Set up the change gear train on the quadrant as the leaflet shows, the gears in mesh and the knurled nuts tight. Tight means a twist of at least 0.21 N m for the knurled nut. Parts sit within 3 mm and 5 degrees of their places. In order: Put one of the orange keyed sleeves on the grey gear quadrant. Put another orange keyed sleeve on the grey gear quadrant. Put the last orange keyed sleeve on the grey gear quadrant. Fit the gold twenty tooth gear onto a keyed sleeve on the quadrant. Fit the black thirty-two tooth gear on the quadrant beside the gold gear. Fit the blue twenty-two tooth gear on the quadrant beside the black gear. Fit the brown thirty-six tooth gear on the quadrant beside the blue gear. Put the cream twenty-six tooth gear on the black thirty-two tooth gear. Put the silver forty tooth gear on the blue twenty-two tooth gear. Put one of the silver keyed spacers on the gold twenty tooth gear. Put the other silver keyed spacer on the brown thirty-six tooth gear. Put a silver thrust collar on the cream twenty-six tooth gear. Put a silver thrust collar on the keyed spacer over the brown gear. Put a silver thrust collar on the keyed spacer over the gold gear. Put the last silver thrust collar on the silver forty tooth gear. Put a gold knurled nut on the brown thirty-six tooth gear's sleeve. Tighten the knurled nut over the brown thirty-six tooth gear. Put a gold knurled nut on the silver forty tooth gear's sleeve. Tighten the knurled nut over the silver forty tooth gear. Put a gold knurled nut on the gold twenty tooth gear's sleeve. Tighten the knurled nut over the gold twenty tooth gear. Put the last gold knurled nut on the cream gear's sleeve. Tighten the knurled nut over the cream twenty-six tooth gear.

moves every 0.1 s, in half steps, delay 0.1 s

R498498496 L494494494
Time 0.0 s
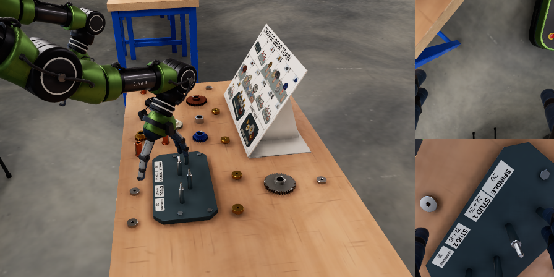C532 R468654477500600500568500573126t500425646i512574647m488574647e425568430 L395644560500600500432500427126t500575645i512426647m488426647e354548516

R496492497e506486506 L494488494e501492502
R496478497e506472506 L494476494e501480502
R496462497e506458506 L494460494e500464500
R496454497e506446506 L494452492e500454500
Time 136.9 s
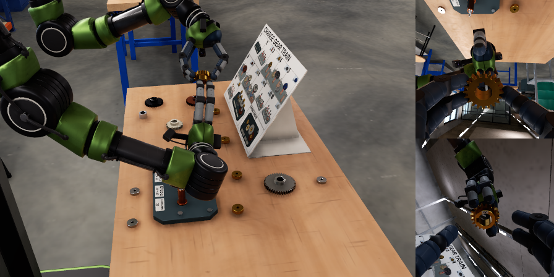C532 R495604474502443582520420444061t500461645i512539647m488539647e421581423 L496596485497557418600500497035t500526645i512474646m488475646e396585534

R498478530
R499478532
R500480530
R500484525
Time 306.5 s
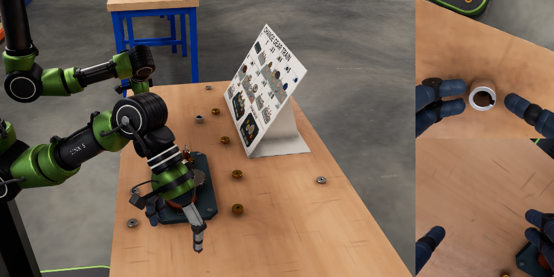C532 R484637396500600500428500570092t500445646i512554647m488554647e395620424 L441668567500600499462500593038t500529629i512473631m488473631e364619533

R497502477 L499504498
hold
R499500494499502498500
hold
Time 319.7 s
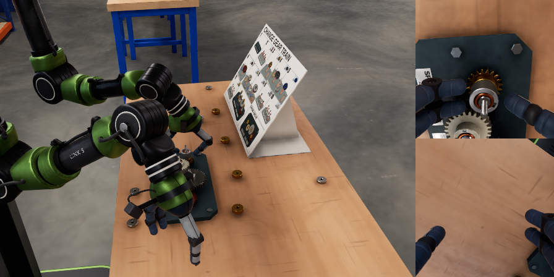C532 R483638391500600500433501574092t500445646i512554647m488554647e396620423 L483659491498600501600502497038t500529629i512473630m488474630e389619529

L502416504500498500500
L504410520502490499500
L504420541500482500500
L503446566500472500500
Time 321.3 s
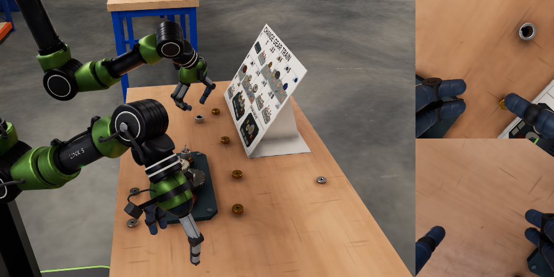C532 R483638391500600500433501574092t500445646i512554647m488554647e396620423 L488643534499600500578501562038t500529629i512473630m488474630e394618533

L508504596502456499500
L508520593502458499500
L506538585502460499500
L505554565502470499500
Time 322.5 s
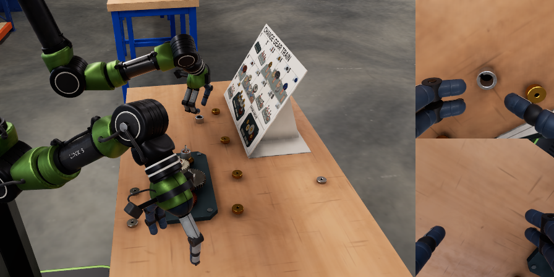C532 R483638391500600500433501574092t500445646i512554647m488554647e396620423 L491658556499600500552501586038t500529629i512473630m488474630e397618536

hold
L497504504500498500500
L498512505500496500500
L498522505
L498530505502494499500
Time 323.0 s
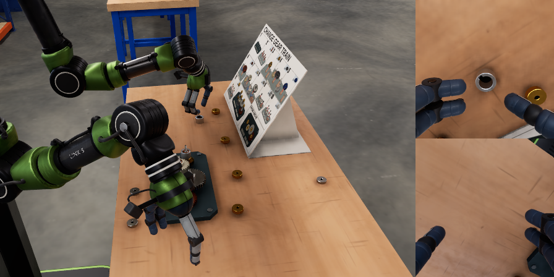C532 R483638391500600500433501574092t500445646i512554647m488554647e396620423 L491659557499600500551501586038t500529629i512473630m488474630e397618537

L498534505
L497536504
L496532502
R498500501 L497528499
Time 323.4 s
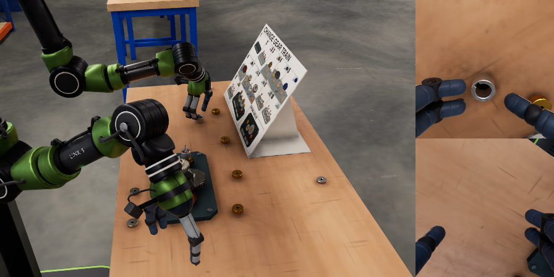C532 R483638391500600500433501574092t500445646i512554647m488554647e396620423 L491664557499600500549500587038t500529629i512473630m488474630e396618537

L497522499
L500516500
L500510500
hold
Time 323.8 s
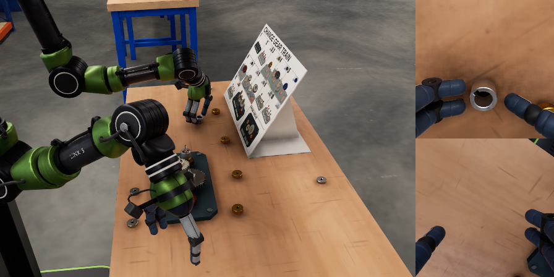C532 R484638391500600500433501574092t500445646i512554647m488554647e396620423 L491668557499600500549500587038t500529629i512473630m488474630e396618537

hold
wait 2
Lt500495500i500505500m500505500
hold
Lt500495500i500505500
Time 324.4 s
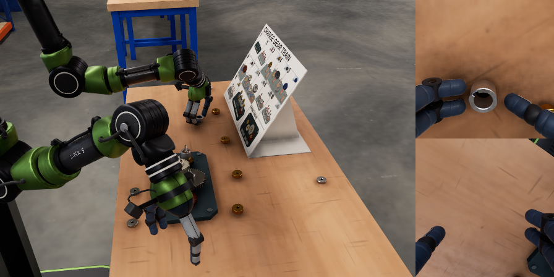C532 R484638391500600500433501574092t500445646i512554647m488554647e396620423 L491668557499600500549500587037t500528629i512474630m488474630e396618537

Lt500495500i500505500m500504500
Lt500495500i500505500m500504500
Lt500495500i500505500m500504500
Lt500498500i500505500m500504500
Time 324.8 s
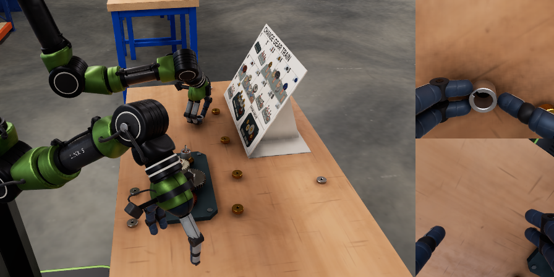C532 R484638391500600500433501574092t500445646i512554647m488554647e396620423 L491668557499600500549500587024t500521629i512480630m488480630e396618537

Lt500499499i500501499m500501500
Lt500495497i500503498m500502499
Lt500492495i500505497m500504497
Lt500491495i500506497m500505497
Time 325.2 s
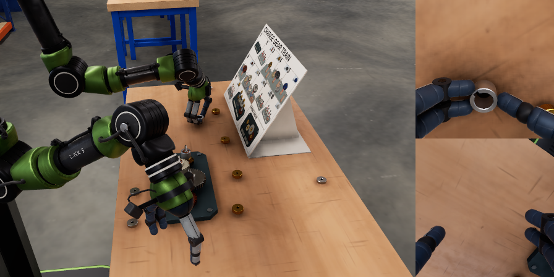C532 R484638391500600500433501574092t500445646i512554647m488554647e396620423 L491668557499600500549500587022t500520629i512481631m488481631e396618537

Lt500492496m500506497
Lt500493498i500507497
Lt500494498
hold
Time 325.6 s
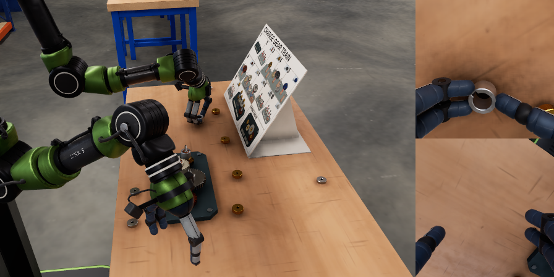C532 R484638391500600500433501574092t500445646i512554647m488554647e396620423 L491668557499600500549500587020t500518628i512481630m488481630e396618537

hold
L500492491499502498500
L498484479498506501500
L496474463498510501500
L493468452500514500500
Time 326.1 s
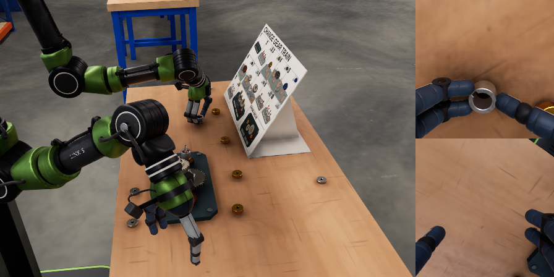C532 R484638391500600500433501574092t500445646i512554647m488554647e396620423 L491668556500600500550500587020t500518628i512481631m488481630e396618536

L490462442500516500500
L488462439500518500500
L491458437498518501500
L493458436498518501500
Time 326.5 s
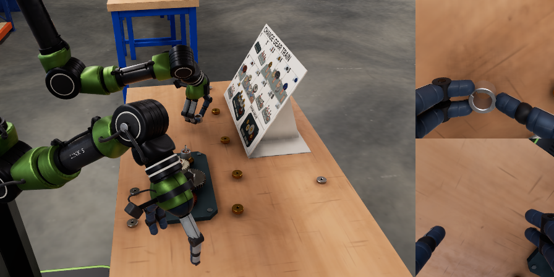C532 R484638391500600500433501574092t500445646i512554647m488554647e396620423 L490662548499600500557500582020t500518628i512481631m488481630e394618535

L493458436498516501500
L494460438500516500500
L494460438500518500500
L494458438500518500500
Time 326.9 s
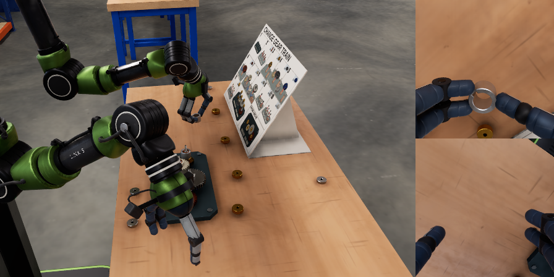C532 R484638391500600500433501574092t500445646i512554647m488554647e396620423 L489656538499600500564501577020t500518628i512481631m488481630e394618533

L493458436498518501500
L493458436498518501500
L492460434499518503500
L494464433498518501500
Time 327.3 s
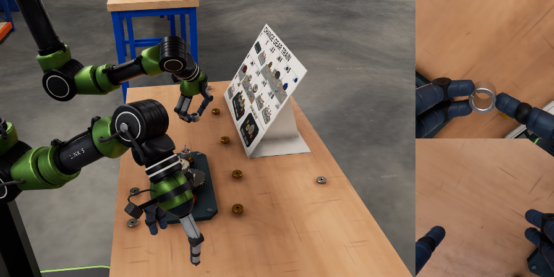C532 R484638391500600500433501574092t500445646i512554647m488554647e396620423 L488650528499600500571501570020t500518628i512481631m488481630e394618531

L493470431498518501500
L495476430500520500500
L495482430500520500500
L494488429500520500500
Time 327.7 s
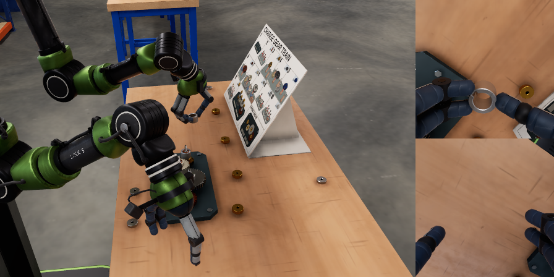C532 R484638391500600500433501574092t500445646i512554647m488554647e396620423 L488645517498600500578501563020t500518628i512481631m488481630e396617529

L491492428498520501500
L488496425498520501500
L488498425499522503500
L488500425499522503500
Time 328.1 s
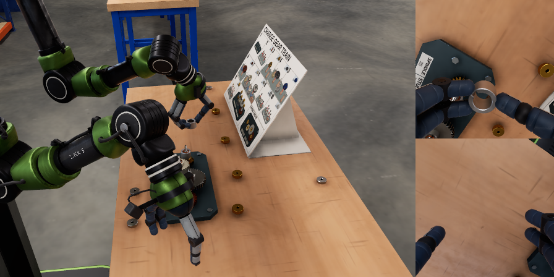C532 R484638391500600500433501574092t500445646i512554647m488554647e396620423 L487643505498600500584501554020t500518628i512481631m488481630e397617526

L491498428500520500500
L494496429500520500500t500495499i500508496m500507497
L495496426500520500500
L494498424498522501500
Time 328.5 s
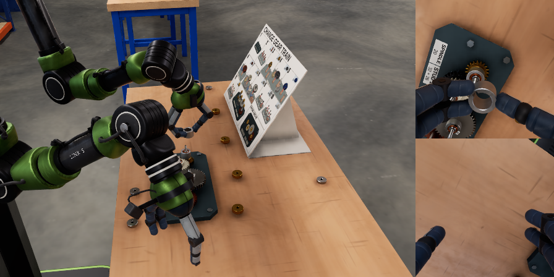C532 R484638391500600500433501574092t500445646i512554647m488554647e396620423 L485643493497600501590502544020t500519628i512482630m488481630e398616523

L491498423498522501500
L491496423498522501500
L492494425498520501500
L493496427498520501500t500493497i500507496m500506497
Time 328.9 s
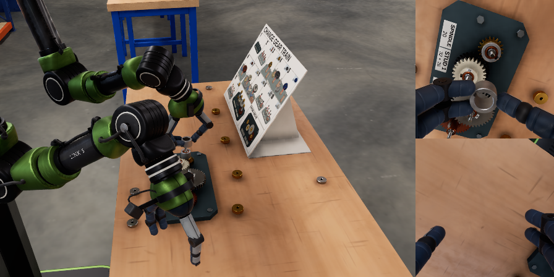C532 R484638391500600500433501574092t500445646i512554647m488554647e396620423 L484643481497600501595503533020t500520629i512482630m488482630e400615519

L493496427498520501500
L491498428500520500500
L489498429500520500500
L489496429500522500500
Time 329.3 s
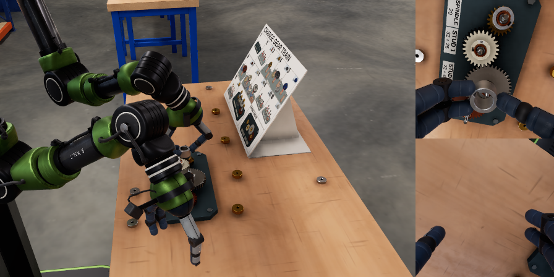C532 R484638391500600500433501574092t500445646i512554647m488554647e396620423 L484643469496600501597503522020t500519629i512482630m488482630e402613514

L490498426498522501500
L493498427498520501500
L493502436498518501500
L493508449497514499500
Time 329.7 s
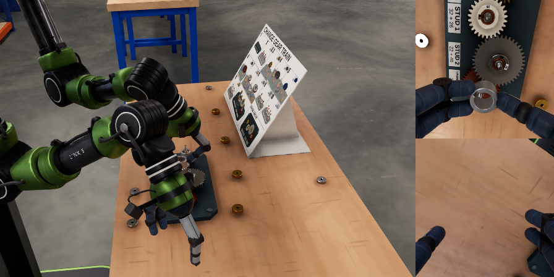C532 R484638391500600500433501574092t500445646i512554647m488554647e396620423 L482643457496600502599504511020t500519629i512482630m488482630e404611509

L494516467497510499500
L493520483
L496518493
L496516500
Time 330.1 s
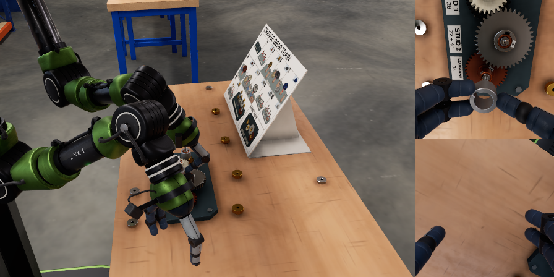C532 R484638391500600500433501574092t500445646i512554647m488554647e396620423 L482645450496600501600504504020t500519629i512482630m488482630e405610507

hold
hold
hold
hold
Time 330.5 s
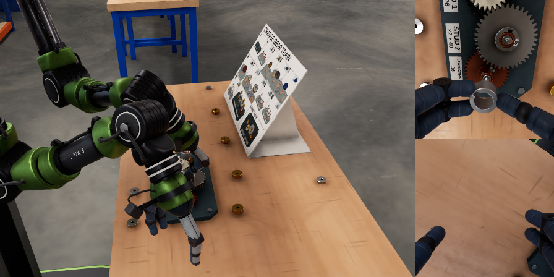C532 R484638391500600500433501574092t500445646i512554647m488554647e396620423 L482647450496600501600504504020t500519629i512482630m488482630e404611507

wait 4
L497498504
hold
hold
hold
L499502503502502499500
L500508504504502500500
L500514504
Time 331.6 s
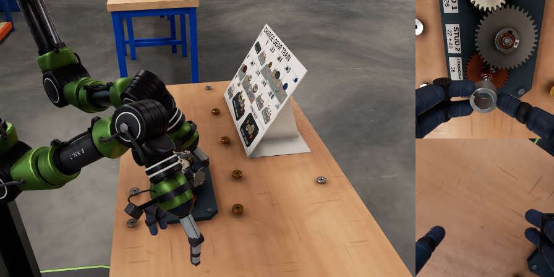C532 R484638391500600500433501574092t500445646i512554647m488554647e396620423 L482647450496600501600504504020t500519629i512482630m488482630e404611507

L501516506504502500500
L498520505
L498520505
L497520504
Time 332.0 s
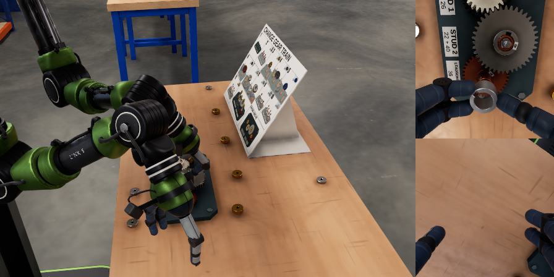C532 R484638391500600500433500574092t500445646i512554647m488554647e396620423 L482650451496600504600504503020t500519629i512482630m488482630e404611507

L496516502
L496510502
L498506501
L498502501
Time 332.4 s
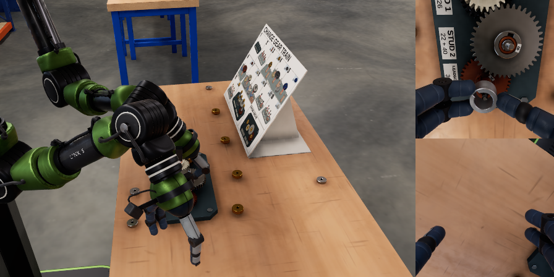C532 R484638391500600500433501574092t500445646i512554647m488554647e396620423 L482653451496600504600504502020t500519629i512482630m488482630e404611508

hold
hold
L498500501
L498502501
hold
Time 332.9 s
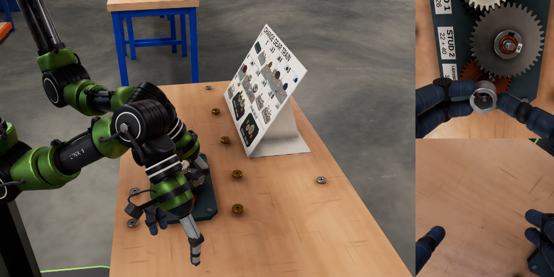C532 R484638391500600500433501574092t500445646i512554647m488554647e396620423 L482653451496600504600504502020t500519629i512482630m488482630e404611508

hold
hold
L498498501
L499498498
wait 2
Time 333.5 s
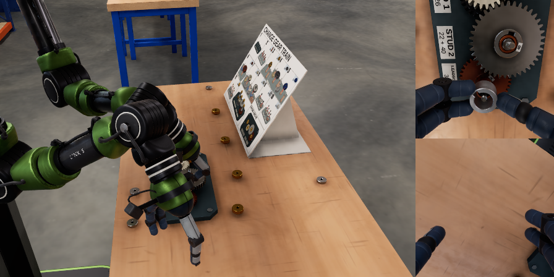C532 R484638391500600500433501574092t500445646i512554647m488554647e396620423 L482653451496600504600503502020t500519629i512482630m488482630e404611507

L498498501
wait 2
L497500504
L497502504
L497504504
L499504503
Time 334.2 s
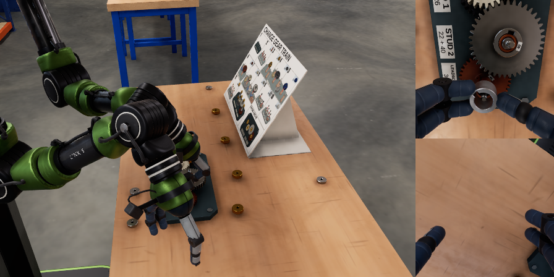C532 R484638391500600500433501574092t500445646i512554647m488554647e396620423 L482654451496600504600503502020t500519629i512482630m488482630e404611507

L499506503
L499508503
L496508502
L496508502
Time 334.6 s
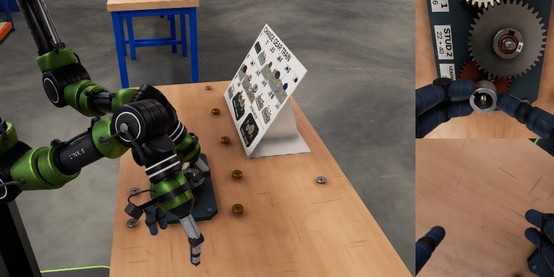C532 R484638391500600500433501574092t500445646i512554647m488554647e396620423 L482655451496600504600504502020t500519629i512482630m488482630e404611507

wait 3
L498498501
hold
hold
L498500501
L498502501
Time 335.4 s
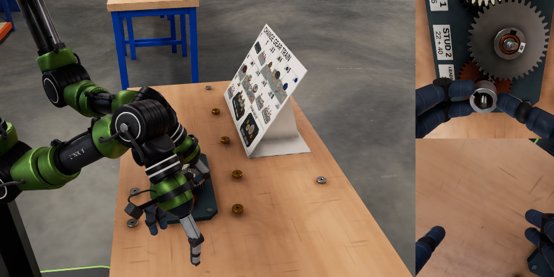C532 R484638391500600500433501574092t500445646i512554647m488554647e396620423 L482656451496600504600504502020t500519629i512482630m488482630e404611508

L498506501
L499510503
L499512503
L498514501
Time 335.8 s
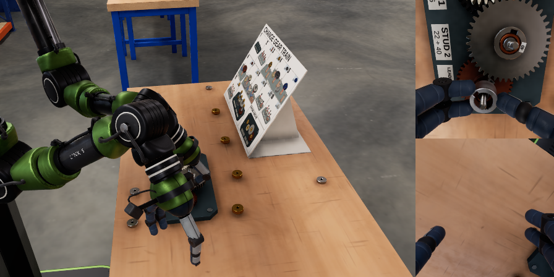C532 R484638391500600500433501574092t500445646i512554647m488554647e396620423 L482657451496600504600503502020t500519629i512482630m488482630e404611508

L498510501
L498508501
hold
hold
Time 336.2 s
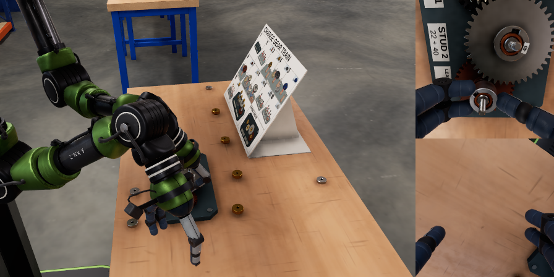C532 R484638391500600500433501574092t500445646i512554647m488554647e396620423 L482659451496600504600504502020t500519629i512482630m488482630e404611508

hold
L498498501t500495497i500505497m500504498
L498496501t500498499i500502499m500501499
Lt500501500i500499500m500499500
Lt500502500i500498500m500498500
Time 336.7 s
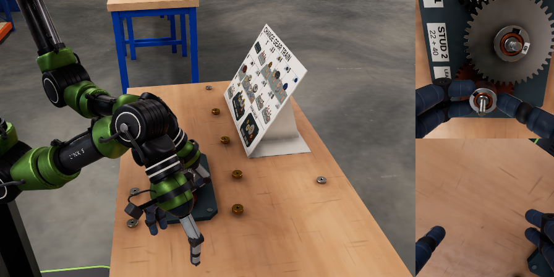C532 R484638391500600500433501574092t500445646i512554647m488554647e396620423 L482659451496600504600504502021t500520629i512482630m488481630e404611508

Lt500504500i500497500m500497500
Lt500504500i500496500m500496500
Lt500507500i500493500m500494500
Lt500505500
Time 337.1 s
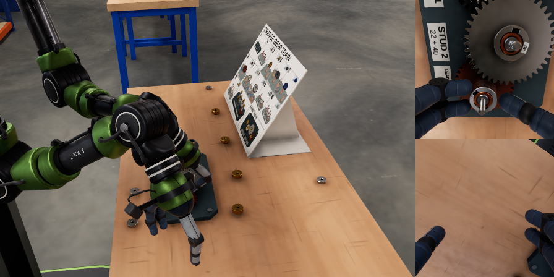C532 R484638391500600500433501574092t500445646i512554647m488554647e396620423 L482659451496600504600503502029t500524629i512478631m488478630e404611508

Lm500496500
L496496502
L496486502
L496470502
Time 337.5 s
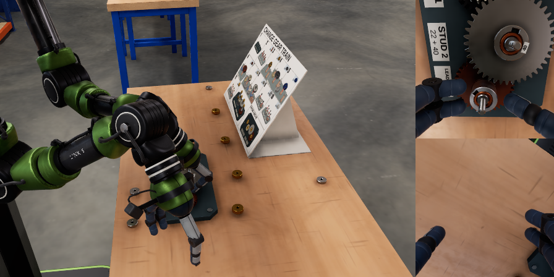C532 R484638391500600500433500574092t500445646i512554647m488554647e396620423 L482659451496600504600503502038t500528629i512473631m488473630e404611508

L499446503
L499426503
L490416507500494500500
L478420509499488498500
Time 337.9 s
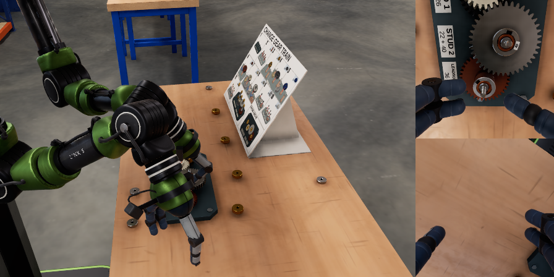C532 R484638391500600500433501574092t500445646i512554647m488554647e396620423 L482650451497600504600503502038t500528629i512473631m488473630e404611507

L459440517499478498500
L447466524499468498500
L436486529499462498500
L434496530499458498500
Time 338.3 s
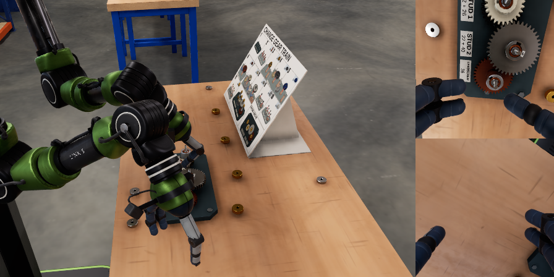C532 R484638391500600500433500574092t500445646i512554647m488554647e396620423 L477642453497600503599502515038t500528629i512473631m488473630e403611507

L433502531499458498500
L433504531499456498500
L431506532499456498500
L429508533499456498500
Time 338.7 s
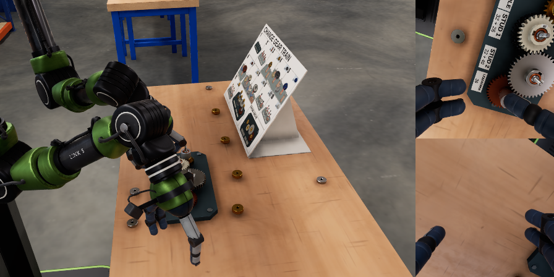C532 R484638391500600500433500574092t500445646i512554647m488554647e396620423 L466642458498600501593501537038t500528629i512473631m488473630e397614511

L429516533499458498500
L429526533500458500500
L436544529500462500500
L447560524500468500500
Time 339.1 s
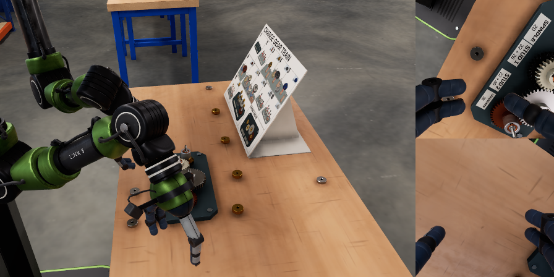C532 R483638391500600500433500574092t500445646i512554647m488554647e396620423 L455645463499600500582501558038t500528629i512473631m488473630e391617516

L463568515
L478566509500488500500
L488554504
L495542503
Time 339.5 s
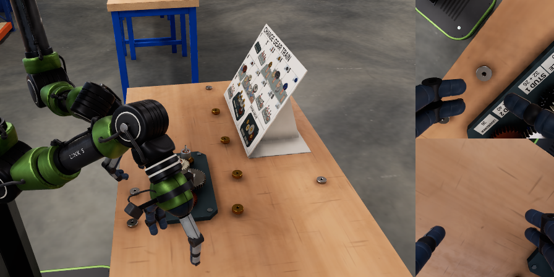C532 R484638391500600500433501574092t500445646i512554647m488554647e396620423 L450655465499600500574501567038t500528629i512473631m488473630e386618520

L497528504
L499518503
hold
hold
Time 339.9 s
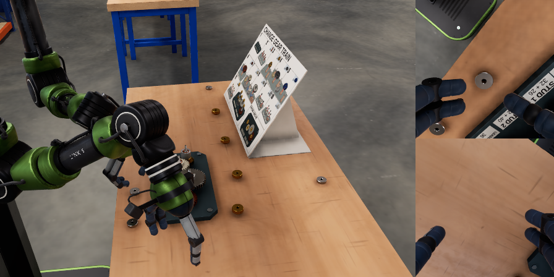C532 R484638391500600500433501574092t500445646i512554647m488554647e396620423 L450660465499600500574501567038t500528629i512473631m488473630e385618521

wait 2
L498506501
L497514499
L497526499
L496534500
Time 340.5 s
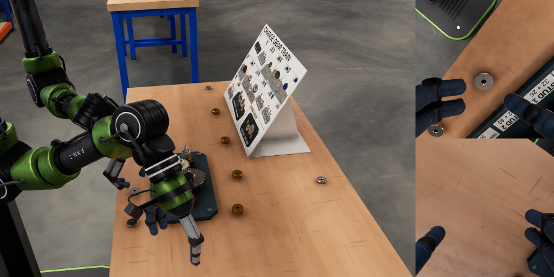C532 R484638391500600500433501574092t500445646i512554647m488554647e396620423 L450661465499600500574501567038t500528629i512473631m488473630e385618521

L495536503
L495532503
L496528502
L498524501
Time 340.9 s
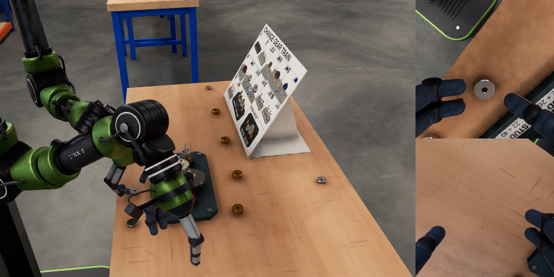C532 R484638391500600500433501574092t500445646i512554647m488554647e396620423 L449666465499600500574501567038t500528629i512473631m488473630e385619522

L498518501
L499512503
hold
hold
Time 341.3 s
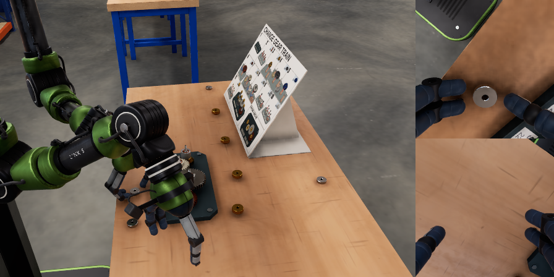C532 R484638391500600500433501574092t500445646i512554647m488554647e396620423 L449670465499600500574501567038t500528629i512473631m488473630e385619522

hold
hold
L498502501
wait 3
Lt500496500i500505500m500505500
hold
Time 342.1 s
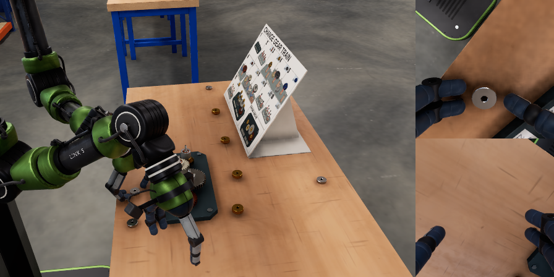C532 R483638391500600500433501574092t500445646i512554647m488554647e396620423 L450670465499600500574500567038t500528629i512473631m488473630e385619522

Lt500496500i500505500
Lt500496501i500505500m500505501
Lt500496501i500505500
Lt500496501i500505500m500505500
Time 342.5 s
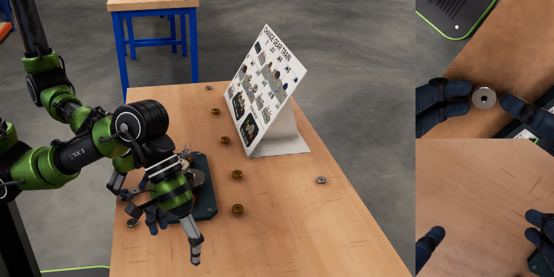C532 R484638391500600500433501574092t500445646i512554647m488554647e396620423 L450670465499600500574500567027t500523629i512479631m488479631e385619522

L496502502500500500500t500496500i500505500m500505500
Lt500495500i500505500m500505500
Lt500498500i500505500m500505500
Li500501499m500501499
Lt500497498i500502498m500502498
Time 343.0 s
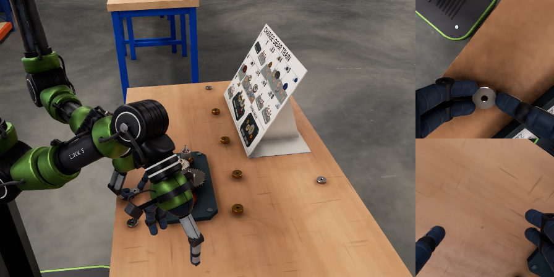C532 R483638391500600500433501574092t500445646i512554647m488554647e396620423 L450670465500600500574500567018t500519629i512484631m488484631e385619522

hold
Lt500496498i500503498m500503498
Li500503499
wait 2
L499498503
L499494503
L499488503
L499482503
